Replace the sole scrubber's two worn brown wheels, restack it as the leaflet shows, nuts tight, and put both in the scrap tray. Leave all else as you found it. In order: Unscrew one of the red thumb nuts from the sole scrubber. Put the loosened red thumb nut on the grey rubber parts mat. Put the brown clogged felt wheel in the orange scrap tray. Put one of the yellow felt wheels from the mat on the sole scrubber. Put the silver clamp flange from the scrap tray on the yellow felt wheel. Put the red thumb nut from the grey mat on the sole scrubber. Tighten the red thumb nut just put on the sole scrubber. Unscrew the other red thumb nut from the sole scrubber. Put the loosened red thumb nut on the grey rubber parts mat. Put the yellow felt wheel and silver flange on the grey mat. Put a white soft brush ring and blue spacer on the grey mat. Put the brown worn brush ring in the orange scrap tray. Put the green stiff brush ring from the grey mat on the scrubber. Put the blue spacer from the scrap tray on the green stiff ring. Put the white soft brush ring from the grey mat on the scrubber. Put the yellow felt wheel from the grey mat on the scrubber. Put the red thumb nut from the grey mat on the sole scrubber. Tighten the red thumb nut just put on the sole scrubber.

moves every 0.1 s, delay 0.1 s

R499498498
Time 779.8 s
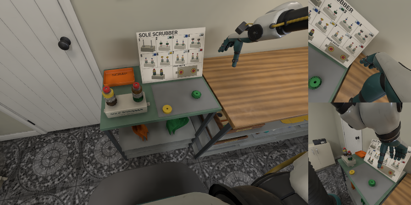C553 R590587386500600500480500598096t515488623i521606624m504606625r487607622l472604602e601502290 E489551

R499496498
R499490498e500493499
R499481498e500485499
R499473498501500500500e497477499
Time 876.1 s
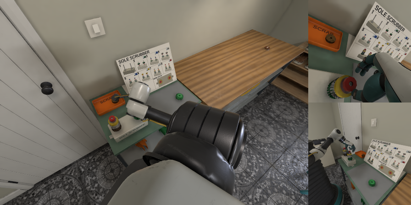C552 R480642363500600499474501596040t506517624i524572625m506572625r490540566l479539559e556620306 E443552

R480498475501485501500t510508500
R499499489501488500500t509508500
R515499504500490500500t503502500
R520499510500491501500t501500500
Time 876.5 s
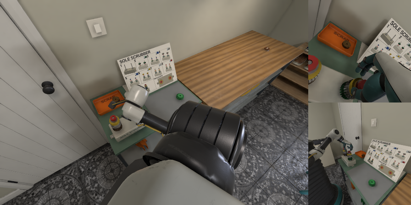C552 R476642358500600500455500590035t515522624i524573625m506572625r490540566l479539559e551625300 E443552

R515499506499493501500t499499500
hold
hold
hold
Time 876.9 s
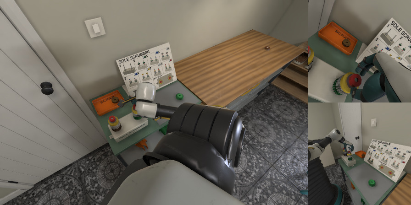C552 R480642359499600499448500586036t515521624i524573625m506572625r490540566l479539559e569607314 E443552

hold
hold
hold
R500500500
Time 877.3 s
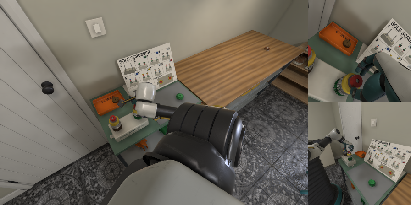C552 R480641359499600499449500586036t515521624i524573625m506572625r490540566l479539559e569608315 E443552

R499500500
hold
hold
hold
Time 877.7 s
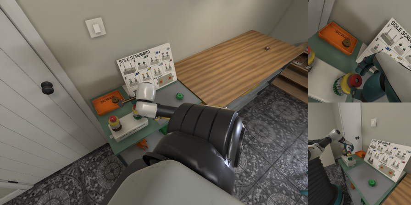C552 R480642359500600499449500586036t515521624i524573625m506572625r490540566l479539559e569607315 E443552

R499500499
R499502499t500505500i500496500m500496500
hold
Ri500496500m500496500
Rt500499500i500496500m500496500
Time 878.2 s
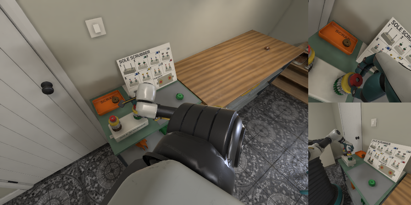C552 R481643359500600499449501586030t515524624i524570625m506569625r490540566l479539559e569608314 E443552

R498499499i500496500m500496500
Ri500501500m500496500
Ri500501500m500496500
R498499499500502500500t500501500i500499500m500501500
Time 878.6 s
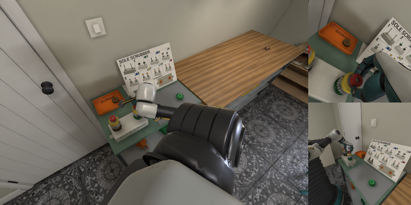C552 R481642359500600499449500586028t515523624i524567625m506564625r490540566l479539559e570608314 E443552

R498499499500504500500t501509499i499495499m500498499r500500499l500500499
R498500499500511499500t501513497i499493498m500496498r500500497l500500497
R498500499501518499500t501513497m500494498
R498500499500523500500t501515496i499493498r500500497l501500497
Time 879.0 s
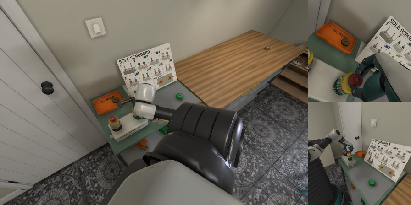C552 R480642359500600499455500589025t515525624i523566625m506564625r490540565l479539558e565613310 E443552

R498499499500524500500t503517496i499492498m500493497r500500497
R499499499500524499500t506519495i499491498m500490496r500500497l501501498
R498499499500523499500t508521494i499491498m500489496r500500497l500500498
R498499499500524499500t510523493i498489497m499488495l500500498
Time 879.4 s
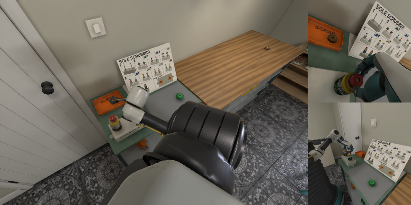C552 R481643359499600499484500599023t510526624i524565625m506564625r490540561l479540555e548626298 E443552

R498499499500523500500t511523493r500501497l500500498
R498499499500518500500t512523493l500501498
R498499500500513500500t513523493
R498499500500509499500t515523493r499501499l500501499
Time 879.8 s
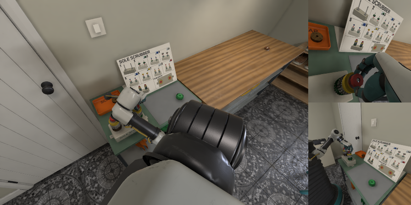C552 R481643359499600499513501599022t508527623i525564625m506564625r490541558l479540552e535630292 E443552

R498499500500508499500
R498499500500509500500
R498499500500509500500t516523492i497489496r500501499l500501499
R498499500501509500500
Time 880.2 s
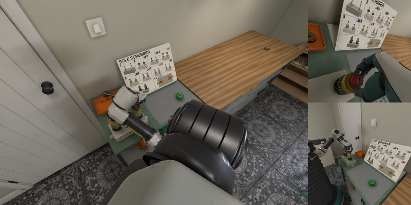C552 R480643359500600499524501597021t508527623i525564625m506563625r490542557l478541551e530631291 E443552

R498499500501509500500t518523492r500502499
R498499500500509500500
R499499500500498500500
R498499500
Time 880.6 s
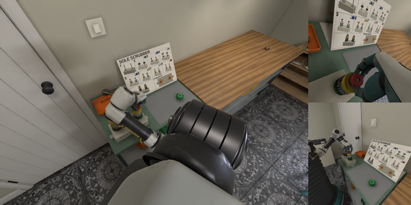C552 R481643359500600500535500594022t508527623i524565625m506563625r490543556l478542550e527631291 E443552

hold
Rt518524492i497487496
hold
R498499499500500500500
hold
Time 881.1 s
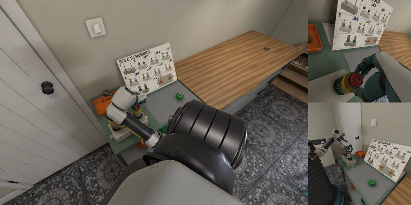C552 R481643359500600500530500596022t510527623i524565625m506563624r490543556l478542550e529631291 E443552

hold
R498499500
R498499500500500500500t512515496i498491497m500493497
R498499500500495500500t503504499i499498499m500498499
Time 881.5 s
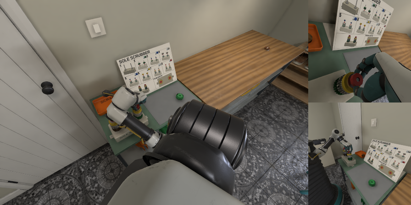C552 R481643359500600500528500596022t510527623i524565625m506563624r490543556l478542550e529631290 E443552

R498498500500492500500t500498500i500502500m500501500
R498498500500494500500t500496500i500504500m500503500
Rt501494500i500506500m500507500r500499501l500500501
Rt504487500i500512500m500516500r500498504l500498503
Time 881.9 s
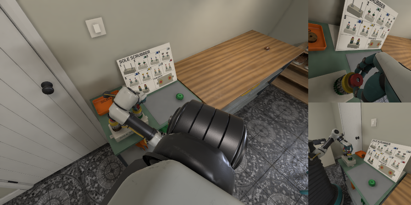C552 R481643359500600500520500598028t510524623i524569625m505566625r490543556l478542550e532631291 E443552

Rt504490501m501513501r500499503l501497504
Rt503495501i499506500m501507500r500498506l500499504
Rr500499504l501500503
Rt501501500r500500504
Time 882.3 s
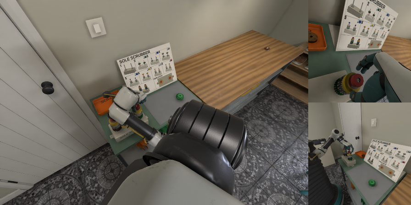C552 R481642359500600500521500598051t514514624i524579625m506580625r490541561l478540555e532631291 E443552

R499496499500499500500r500500502l500500502
R499485499500498500500t501500500r500500502l500500502
R498477499500497500500i500499500r500500502
R497479498500494500500r500500502l500500502
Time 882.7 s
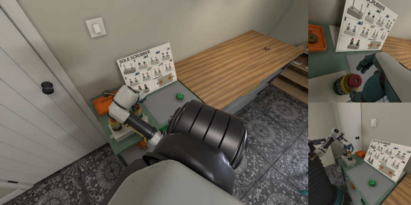C552 R481639359500600500519500598050t515514624i523579625m506579625r490541564l478540558e532631292 E443552

R495487497500491500500t500502500l501499502
R492492494500487500500t501507500i500498500m500497500r500500499l501499500
R489493492500485500500t500502500i500499500m500499500r500499500l501500500
R486495490500482500500t500499500
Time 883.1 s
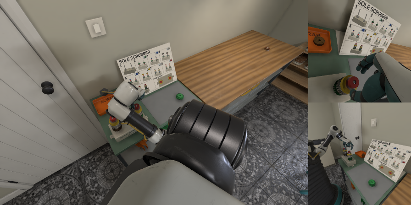C552 R479635358500600500505500600045t515518624i523578625m506578625r490541565l479539559e531630294 E443552

R484496489500480500500t500498500m500500501r500500501l500500501
R483497488500479500500t500499500m500499500
R483498488500479500500t500501500m500499500
R483498489500480500500t500501500i500499500m500499500
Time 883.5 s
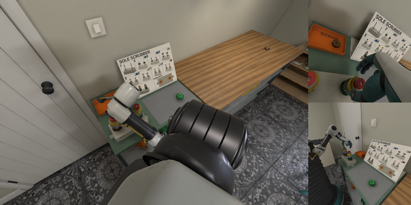C552 R473633354500600500478500597046t515517624i523578625m506578625r490540566l479539560e530631291 E443552

R483499489500480500500
R483499490500480501500t500507499i500497500m500496499r500500498l500500499
R483499489500479501500t499500500i500499500m500499500r500500499l501500500
R484499489500479500500t500498500l501500500
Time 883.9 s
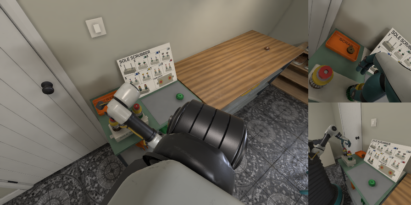C552 R466634350500600500451500587040t515520624i523576625m506575625r490540565l479539559e530631290 E443552

R484499489500479500500r500500501l500500501
R483499489500480500500m500501500
R483498488500479501500
R483499488500480501500
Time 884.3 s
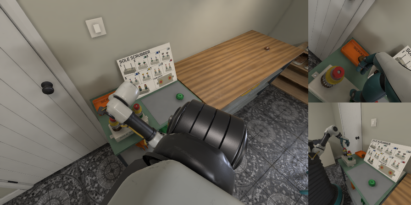C552 R460634346501600500428501570044t515517624i523576625m506576625r490540566l479539560e529631290 E443552

R484500489500480500500
R485502489500481500500
R487503491500483500500
R489504493499486500500
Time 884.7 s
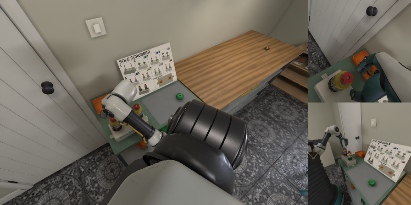C552 R454634342500600500412500548044t515517624i523576625m506576625r490540566l479539560e528631292 E443552

R492507495499488500500
R495512497500491500500
R498516499500494500500
R499516499
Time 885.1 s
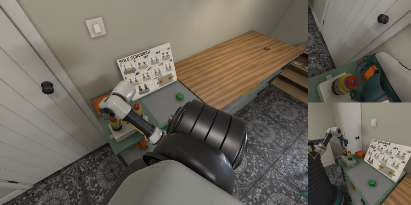C552 R451638340501600500406501534044t515517624i523576625m506576625r490540566l479539560e529630294 E443552

R499511498
R499505498
hold
hold
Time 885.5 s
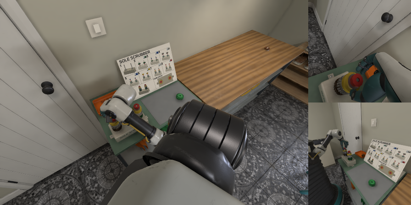C552 R451643340501600499405501532044t515517624i523576625m506576625r490540566l479539560e531631292 E443552

hold
hold
R499498498
hold
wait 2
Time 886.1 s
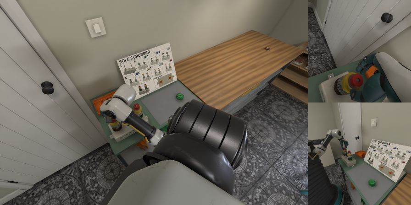C552 R451642340501600499405501532044t515517624i523576625m506576625r490540566l479539560e531631292 E443552

R500498498t500501500
R500499497t500507499i500498500m500497499r500500499l500500499
Rt500505500i500496500m500495500r499500500
Ri500496500r499500500
Rt500502501i500496501m500496501r500500501
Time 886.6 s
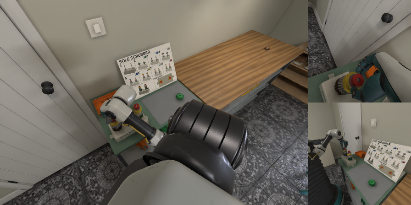C552 R451642339501600499405501532036t515522624i523573625m506573625r490540566l478539559e531631291 E443552

Rt500503500i500496500m500495500r501500500
Rt500504500i500495500m500495500
Rt500504500i500494500m500495500
Rt500499500m500495500
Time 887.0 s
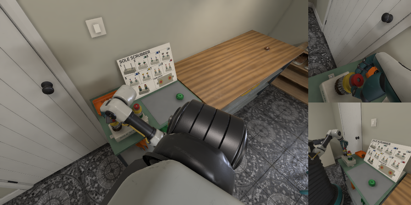C552 R451642339501600499405501532028t515524624i523568625m506567625r490540566l478539559e531631291 E443552

Rt500503499i500498499m500498499
R500499499500498500500t501514497i499495498m500494497r499500498l500500499
R500499499500494500500t502524494i499490497m499490496r500500497l501500497
R500498500500485500500t502525492i499489497m499489496r500500497
R499498500500475501500t502525492i498487496m499487495r500500497l501501497
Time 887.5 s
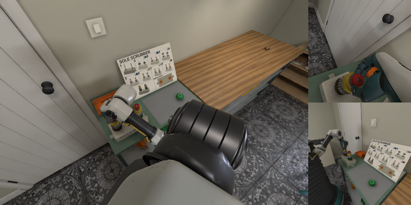C552 R452643339501600499404501529024t515526624i524566625m506566625r490540564l479539558e532630293 E443552

R499499500500463501500r500500497
R499499499500454500500t499524492i498487496r500500497l500501498
R499499498500450500500t495524492r500500497l500500498
R499499497499451500500t491523492i499485496m501490496l500500498
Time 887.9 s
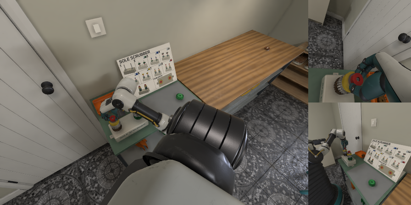C552 R451643340501600500401501484022t523528624i523567625m505563625r490540561l479540555e539624310 E443552

R500498497499465500500t489523492r500501497l500501498
R500498498499481500500
R500499499500493501500
Rt498519494i498491497m500491496l500500499
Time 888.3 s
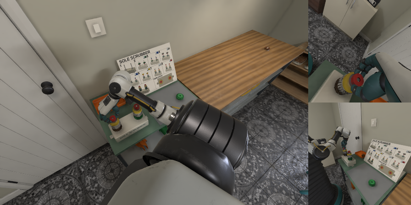C552 R452642339501600500420501440023t515527624i524565625m506565625r490541557l479541552e533620319 E443552

R499499500500501500500t501507499i499498500m500496499l500499500
R498499500500503499500t502499500i500502500m500501500r500500501l500500501
R498499499500503500500t502497500i500503500m500502500l500500501
R499499499t501495500i500505500m500504500
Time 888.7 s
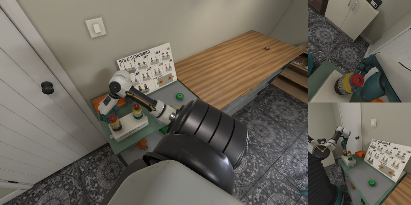C552 R452642339500600500421500439025t515526624i524566626m506566626r491541557l478541552e533620319 E443552

Rt500493500i500509500m500508500r500500503l501499502
Rt500495500i500506500m500506500r500500504l501498503
Rt500498500r500499503l501499505
Rr500500502
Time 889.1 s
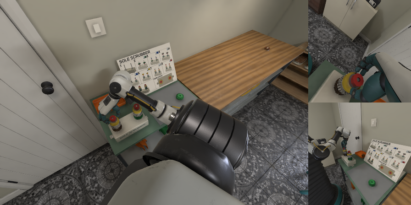C552 R452642339500600500420500440040t515519624i524574625m506574626r491541560l479540554e534620319 E443552

Rr499500502l500500503
hold
R500499498r500500502l500500502
Rr500500502l500500501
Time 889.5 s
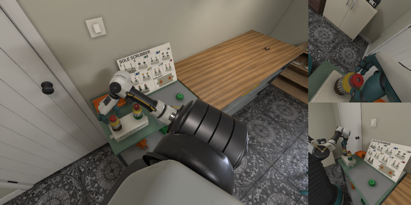C552 R452642339500600500420500440040t515519624i524575625m506574626r490540563l479539559e534620319 E443552

Rr500500502
hold
Ri499500500r500500501
R504498491500504500500t500504500i499498500m500498500
R512496475500510499500t500512498i499494499m500494498r500500498l500500498
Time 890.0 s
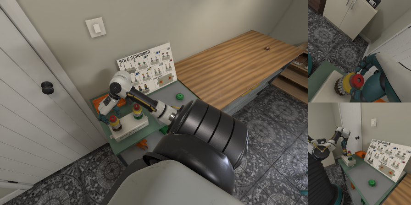C552 R452642339500600500420500440040t515519624i524574625m506574626r490540566l479539559e534620318 E443552

R506496474500512499500t500506499i500497499m500497499r500500499l501500500
R484497489t500498500i501500500m500501500r500500501l500500501
R470498513
R471499534i500501501
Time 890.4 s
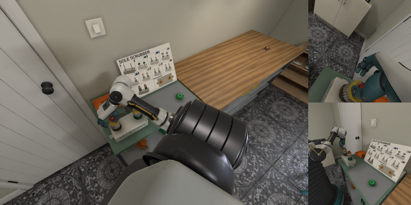C552 R450642333500600500413500450032t516524624i524571625m506572625r490540566l479539560e535623312 E443552

R488499543t495499500
R508499540t485503501
R525499516t487510500
R536500486t497503500
